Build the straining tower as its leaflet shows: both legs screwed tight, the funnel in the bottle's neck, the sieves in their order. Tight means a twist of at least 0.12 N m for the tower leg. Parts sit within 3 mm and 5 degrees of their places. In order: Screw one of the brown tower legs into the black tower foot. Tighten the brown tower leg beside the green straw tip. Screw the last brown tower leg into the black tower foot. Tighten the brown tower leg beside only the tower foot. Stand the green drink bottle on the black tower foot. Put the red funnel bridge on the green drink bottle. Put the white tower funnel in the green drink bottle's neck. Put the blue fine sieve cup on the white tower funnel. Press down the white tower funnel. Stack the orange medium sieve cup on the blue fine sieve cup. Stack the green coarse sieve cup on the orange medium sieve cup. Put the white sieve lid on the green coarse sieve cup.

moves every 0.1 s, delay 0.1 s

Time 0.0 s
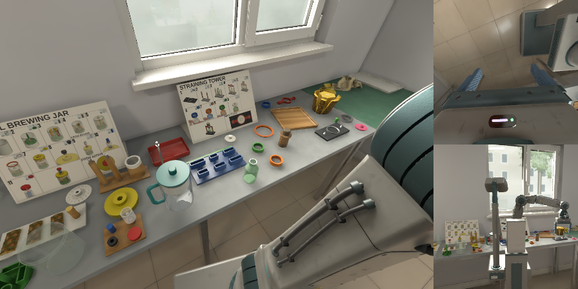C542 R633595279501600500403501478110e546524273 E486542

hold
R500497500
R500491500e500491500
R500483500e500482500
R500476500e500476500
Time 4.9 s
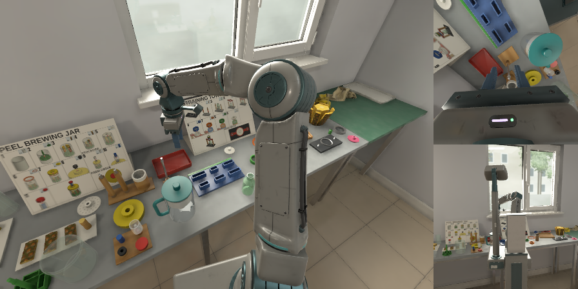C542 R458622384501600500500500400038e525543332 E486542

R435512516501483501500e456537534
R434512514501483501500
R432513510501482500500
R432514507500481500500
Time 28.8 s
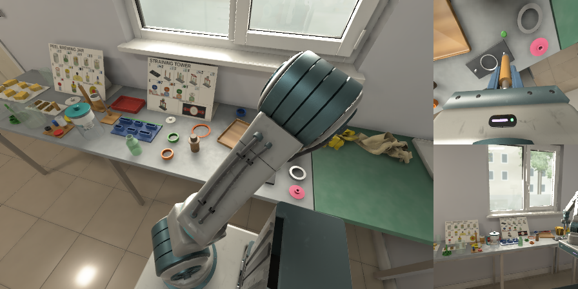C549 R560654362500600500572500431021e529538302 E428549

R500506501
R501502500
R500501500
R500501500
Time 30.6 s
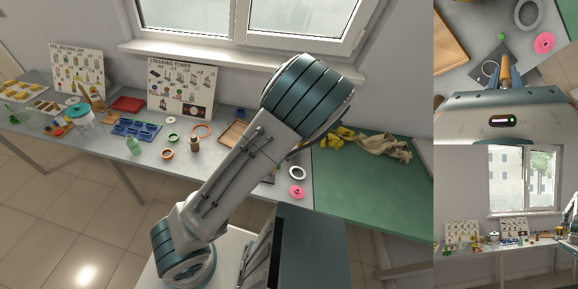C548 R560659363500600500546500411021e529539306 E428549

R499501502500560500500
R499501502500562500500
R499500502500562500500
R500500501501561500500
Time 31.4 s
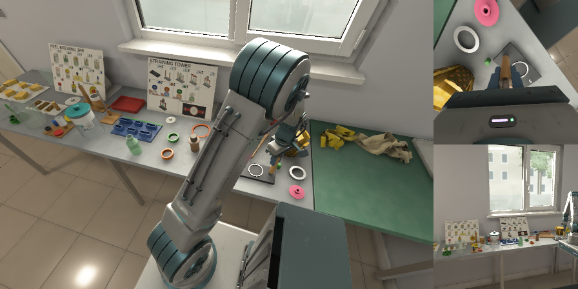C548 R561659363501600500406501467021e518538317 E428549

R501500500501561500500
R501500500501561500500e490501510
R501501500501562500500e490501510
R501501500501562500500e489502511
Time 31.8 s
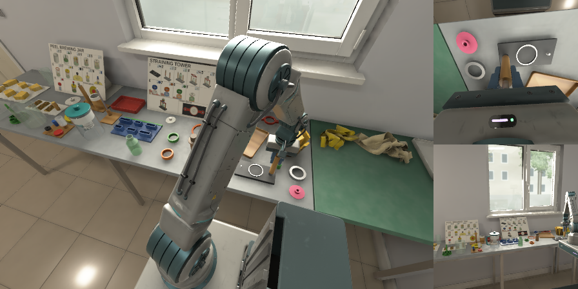C548 R561659363500600499413500550021e513538322 E428549

R501501500501561499500e487502513
R501501499500561499500e487502513
R501501499500561499500
R500501499500561499500
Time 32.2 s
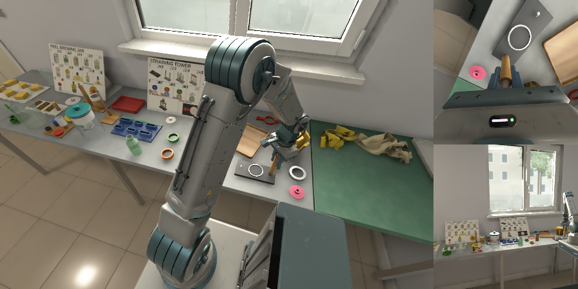C548 R561659362500600500482500598021e508539327 E428549

R500501499500561499500
R500501499500562499500
R499501499500562499500
R499501499500561499500
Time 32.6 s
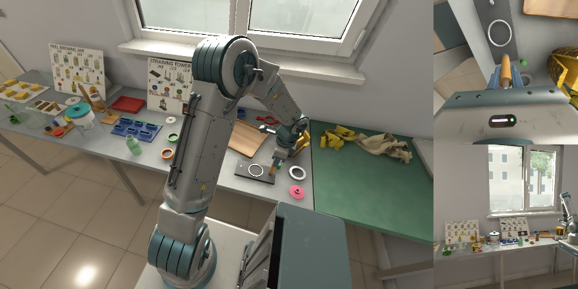C548 R561659362500600500563500578021e502541333 E428549

R499501499500561500500
R499501499500561500500
R498501499500561500500e484510516
R498501500500561500500e484511516
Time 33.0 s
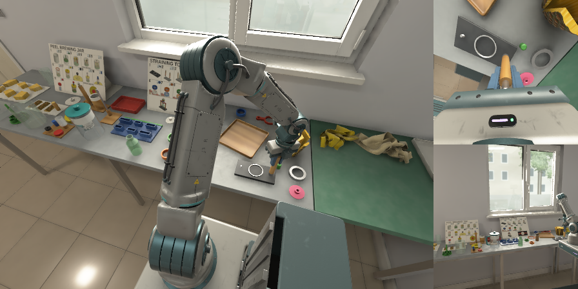C548 R561659362500600501599500514021e497544338 E428549

R498501500500561500500e484513517
R498501500500561500500e484515518
R498501501500561500500e484516518
R499501501500559500500e485517517
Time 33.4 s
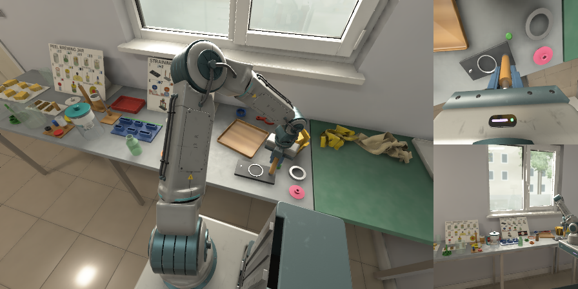C548 R560659362500600501575500434021e490549345 E428549

R499501501500548500500e488514514
R499501500500534500500
R499501500500519500500
hold
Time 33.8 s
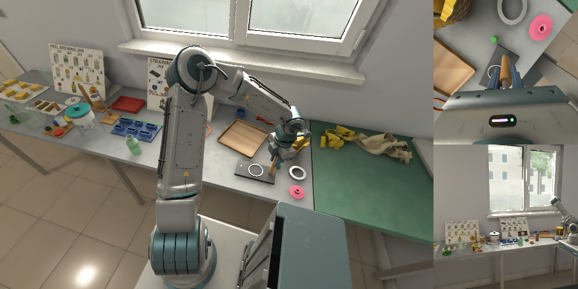C548 R560659363501600501522501402021e485555351 E428549

hold
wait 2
R499501500500499500514
R499501500500499500513
hold
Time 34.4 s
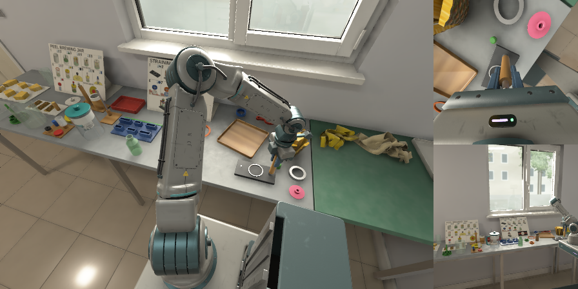C548 R560659363500600501521501402035e485555351 E428549

hold
R501500499500494500500
R501500500500482500500
R501499500500466500500
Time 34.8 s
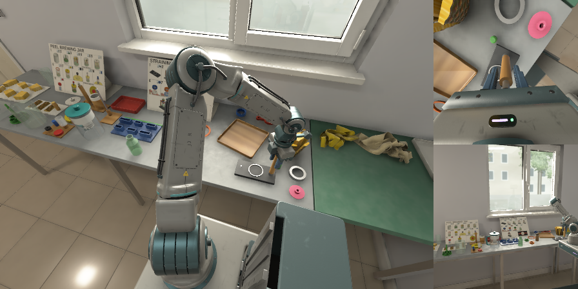C548 R560660363500600501527500404034e486554350 E428549

R500499500500450500500
R500499500500441500500
R500499500500437500500
R501499500500437500500
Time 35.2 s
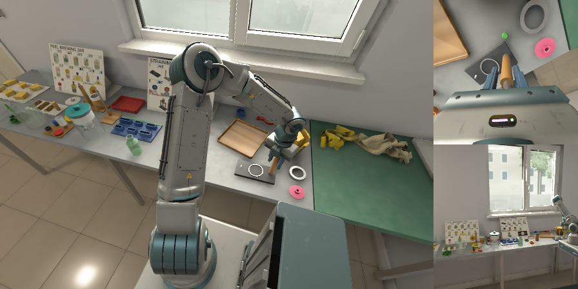C548 R560659363500600500583500444034e491548344 E428549

R500500500500437500500
R501500500500437500500
R500500500500436500500
R501500500500436500500e518489481
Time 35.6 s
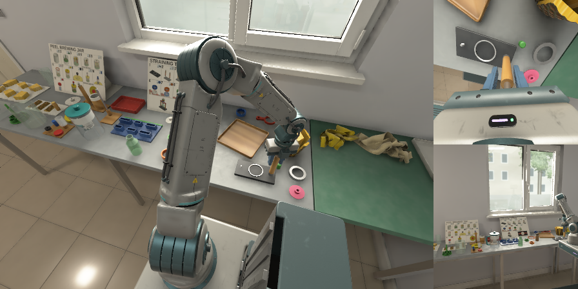C548 R560659362500600500596500530034e498543337 E428549

R500500500500437500500e518491481
R501499500500437500500e517492483
R500499500500437500500e515494484
R500499500500437500500e515495485
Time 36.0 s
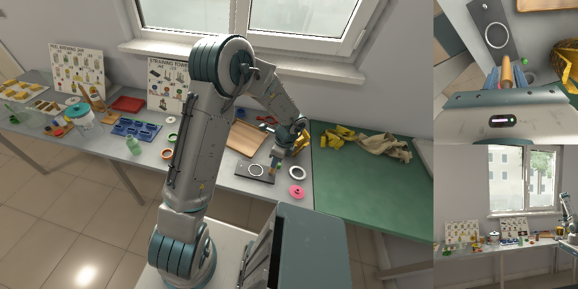C548 R560659362500600500537500593034e505540330 E428549

R500500500500437500500e515496485
R501499500500437500500e515496486
R501500500500437500500e515497487
R500500501500437500500e515498487
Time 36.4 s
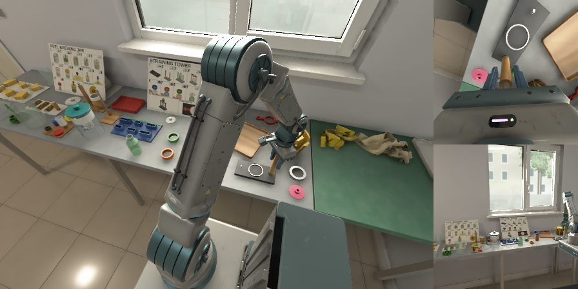C548 R561659362500600500451500587034e510538324 E428549

R500500500500437500500e514498487
R500499500500437500500e514499487
R500499500500437500500e514499487
R500500500500437500500e514500487
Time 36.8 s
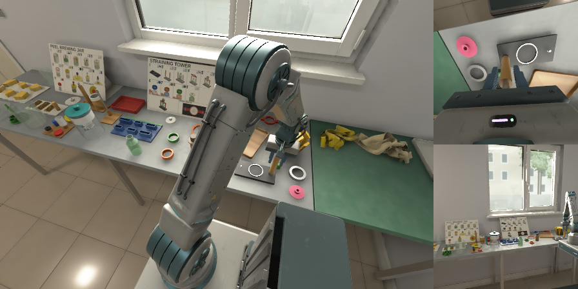C548 R561659362500600500401500517034e516538318 E428549

R500500499500436500500e514501487
R500500499500436500500e514501487
R500500500500437500500e513501487
R500500500500437499500e514502487
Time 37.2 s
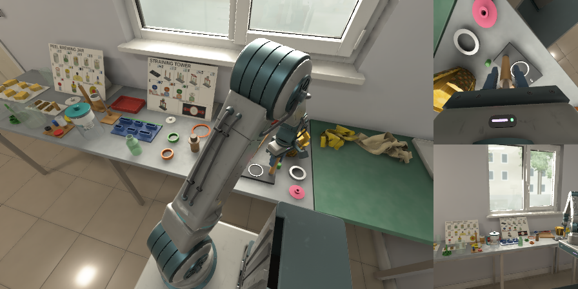C548 R561659363500600500426500433034e522538313 E428549

R500500500500437499500
R500500499500437500500
R500500500500437500500
R500500500500437500500
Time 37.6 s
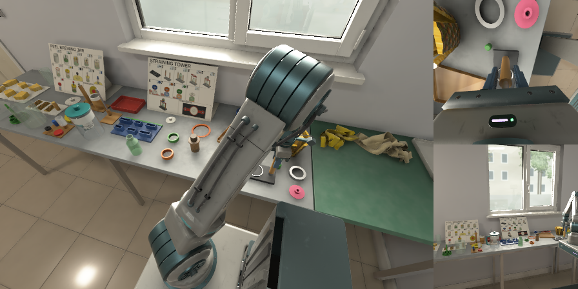C548 R561659363500600500505500400034e527539308 E428549

R500500500500437500500
R500501500500444500500
R500500500500457500500
R499500500500474500500
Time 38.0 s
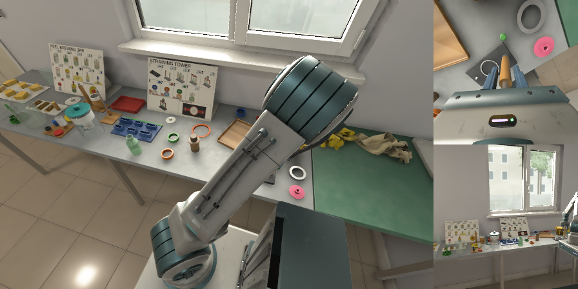C548 R561659363500600501577500436034e532541303 E428549

R500500500500488500500
R500500500
hold
hold
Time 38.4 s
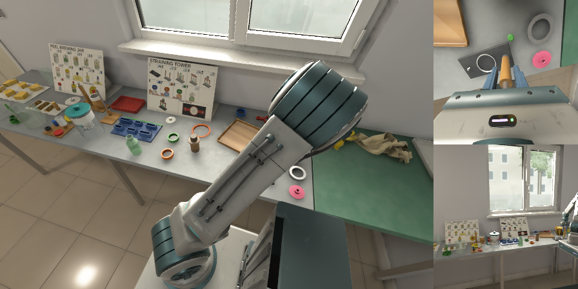C548 R561659363500600500586500450034e533541302 E428549

R500500500500501500466
hold
hold
hold
R500500500500506500500
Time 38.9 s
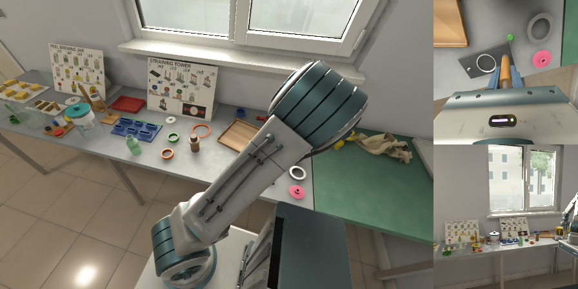C548 R561659363500600501586500449021e533541302 E428549

R500500500500518500500
R500500500500534500500
R500500500500550500500
R500500499500559500500e487496512
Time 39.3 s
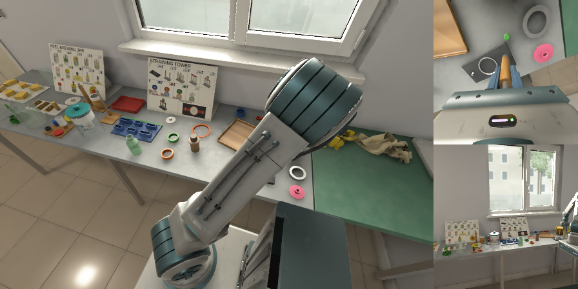C548 R561659363500600501565501424021e530540305 E428549

R500500499499563500500e487496512
R500500499499563500500
R499500499500563500500
R499500499500563500500
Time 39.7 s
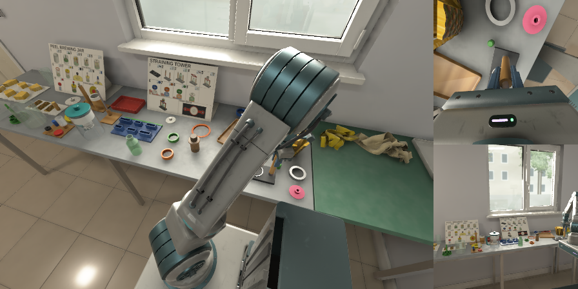C548 R561659363501600501483501401021e524538310 E428549

R499500499500564500500
R499500499500564500500
R499500499500563500500
R499500499500563500500
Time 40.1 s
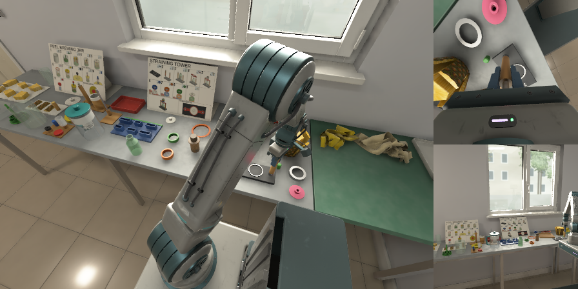C549 R561659362501600500412501452021e518538316 E428549

R499500499500563500500
R499500499500564500500e489501511
R499500499500564500500
R498500499500563500500
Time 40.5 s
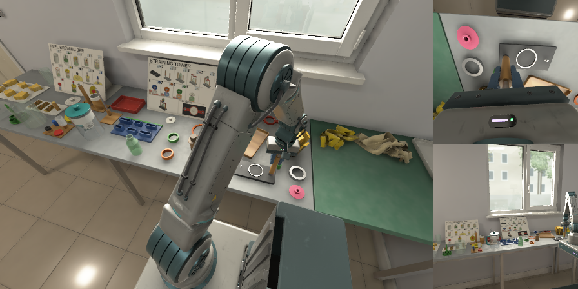C549 R561659362500600499408501538021e513538321 E428549

R498500499500563500500
R499500500500563500500
R499500500500563500500
R499500500500563500500
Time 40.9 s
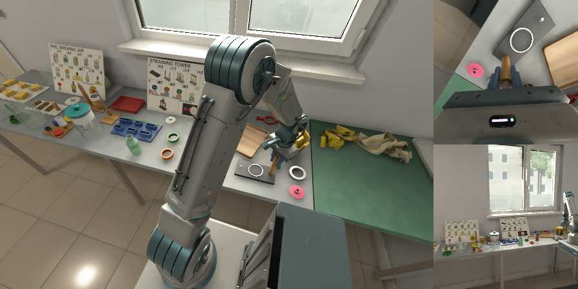C548 R561659362500600499472501596021e507539327 E428549

R499500500500564500500
R500500500500564500500e486505514
R500500500500563500500e486506514
R500500500500563500500e485507515
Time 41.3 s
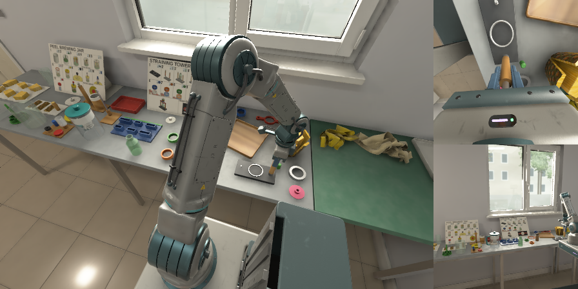C548 R561659362499600500557501582021e502541333 E428549

R500500500500563499500e483509517
R500500500500563499500e483510517
R500500500500563500500e483512518
R500500500500564500500e483513519
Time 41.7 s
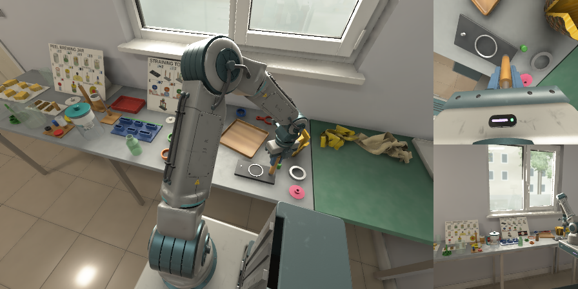C548 R561659363499600500600501507021e495545340 E428549

R500500500499564499500e483514519
R500500500499563500500e484515518
R500500499500563500500
R500500499499556500500
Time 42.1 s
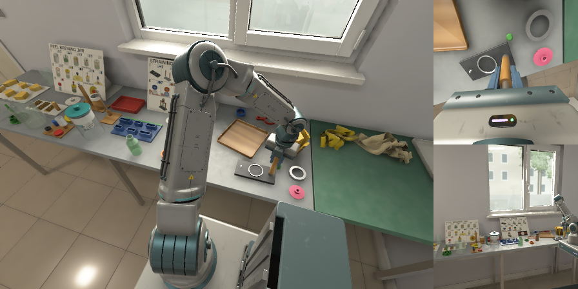C548 R561659363500600501568501427021e489551347 E428549

R500500499499543500500
R500500499499527500500
R500500499499512500500
hold
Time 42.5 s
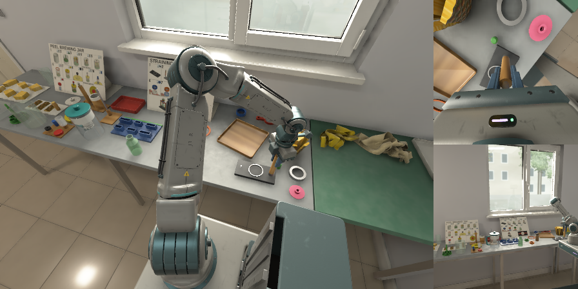C548 R561659363500600501521501402021e486555351 E428549

hold
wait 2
R500500499499500500514
R500500499499500500513
hold
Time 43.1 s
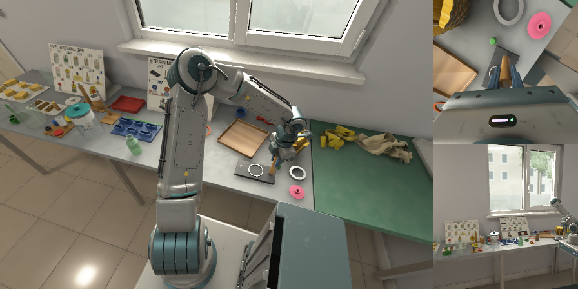C548 R561659363500600501520500402035e486555351 E428549

hold
R500500501500493500500
R500500500500482500500
R500500500500466500500
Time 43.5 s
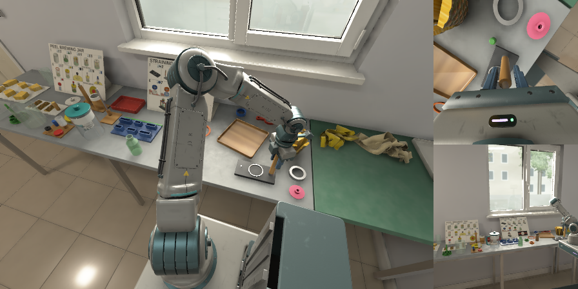C548 R561659363500600500527500404034e486554350 E428549

R500500500500451500500
R500500500500441500500
R500499500500437500500
R500499500500436500500
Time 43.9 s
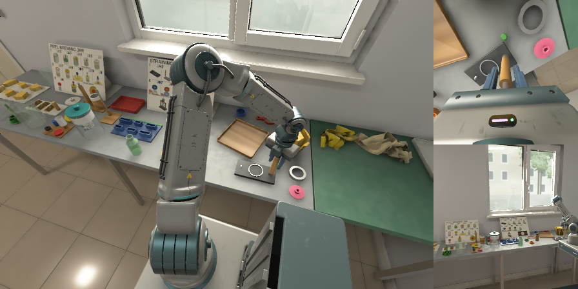C548 R561660363500600500582500443034e491548344 E428549

R500499500500436500500
R500500500500437501500
R499499500500437501500
R500499500500437500500
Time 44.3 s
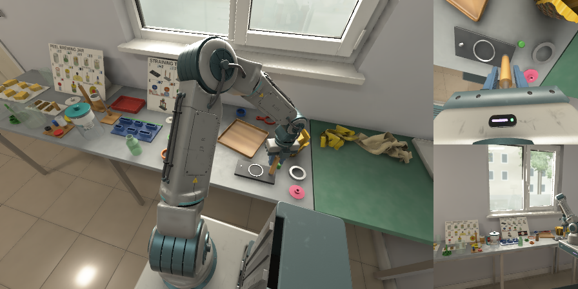C548 R561660362500600500596501529034e498543337 E428549

R500500500500437500500e518490481
R500500500500437500500
R500500500500437501500
R500500500500437501500
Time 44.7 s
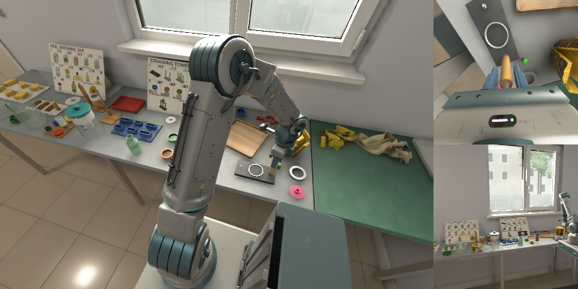C548 R561659362500600500538500593034e505540330 E428549

R500500500500437500500
R500499500500437500500
R499499499500437500500
R500500500500437500500
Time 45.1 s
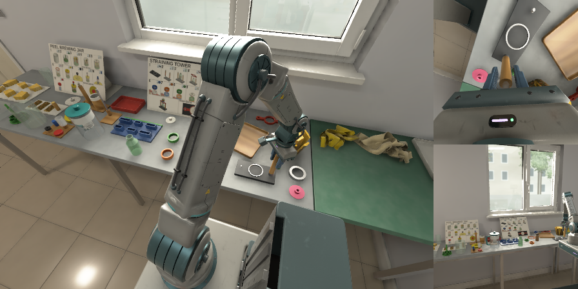C548 R561659362500600499462501592034e509539326 E428549

R500500500500437500500
R500499500500437500500
R500499500500437500500
R500500500500436500500e516500485
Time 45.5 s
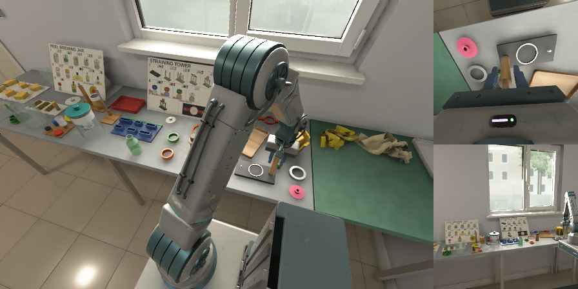C548 R561659362501600500402501518034e515538319 E428549

R500501500499436500500e517501485
R500500499499437500500e516501486
R500500500500437500500e514501488
R500500500500437501500
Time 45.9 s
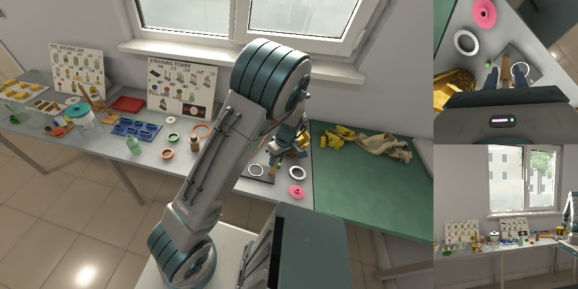C548 R561659362501600499418500443034e520538315 E428549

R500500500500437501500
R500500500500437500500
R499500500500437500500
R500500499500437500500
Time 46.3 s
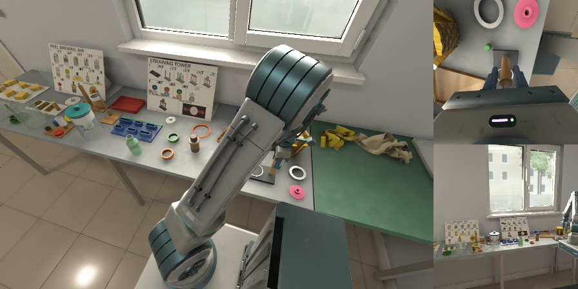C548 R561659363501600500504500400034e527539308 E428549

R500500500500437500500
R500500500500444500500
R500500500500457500500
R501500500500474501500e510504491
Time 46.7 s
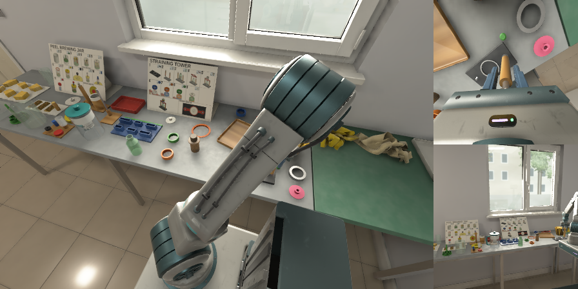C548 R561659363501600500576500435034e532540304 E428549

R500500500500488501500e507503494
hold
hold
R500500500500501500466
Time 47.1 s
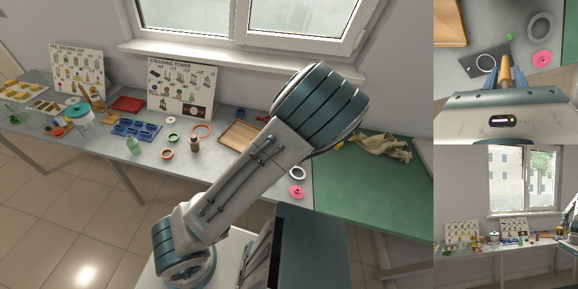C548 R561659363500600500586500449034e534541302 E428549

hold
hold
hold
R500500500500502500500
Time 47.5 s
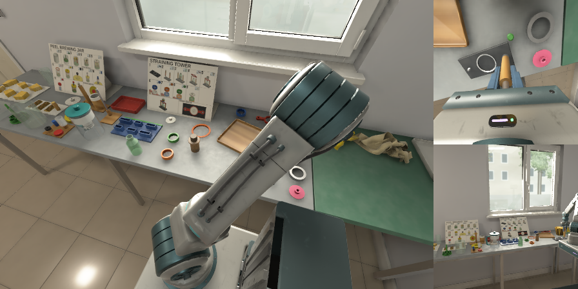C548 R561659363500600500586500448021e534541302 E428549

R500500500500512500500
R500500500500525499500
R500500500500542499500
R500500500500555500500
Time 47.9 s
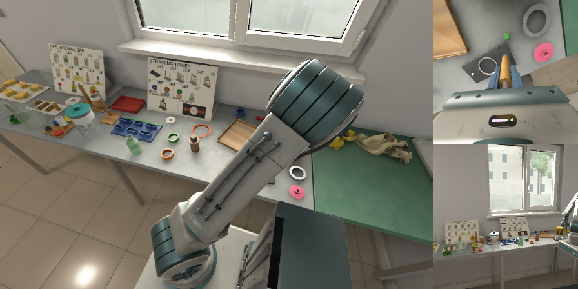C548 R561659363500600500564500423021e531540305 E428549

R500500500500562499500
R499500500500563499500
R500500499500563500500
R499500499500563500500
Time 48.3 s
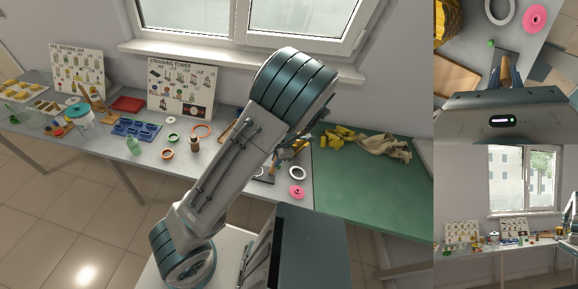C548 R561659363500600501482501402021e525538310 E428549

R499500499499563500500
R499500499499563500500e487499512
R499500499499563500500e488499511
R499500500500564500500
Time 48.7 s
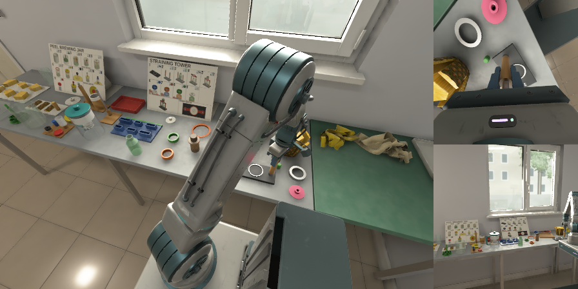C548 R561659362500600500412501452021e519538315 E428549

R499500499500564500500
R498500499500563500500
R498500499500563500500
R498500500500563501500
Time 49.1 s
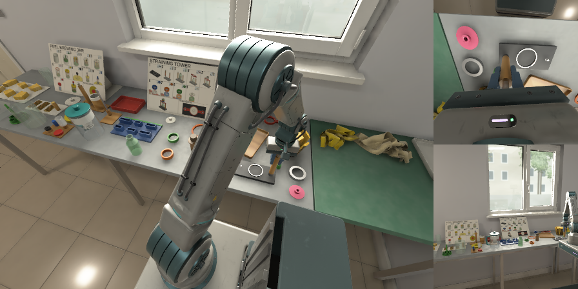C548 R561659362501600500408501539021e513538321 E428549

R498500500500563501500
R499500500500563500500
R499500500500563500500e488503512
R499500500500563500500
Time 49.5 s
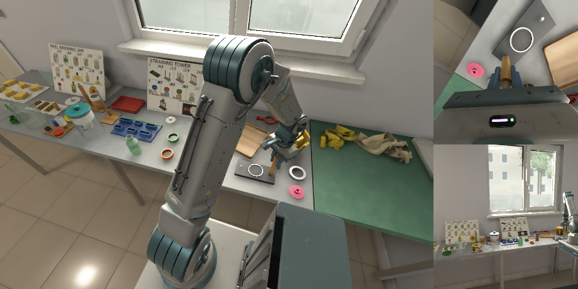C548 R561659362500600500472501596021e508539326 E428549

R499500500500563500500
R499500500500563500500
R499500500501563500500
R499500500501563500500
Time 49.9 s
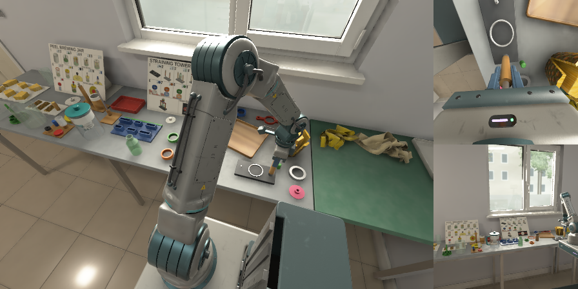C548 R561659362500600500557500582021e502541333 E428549

R499500501500563500500
R499501501500563500500
R499500501500563500500
R499500500500563499500e485511516
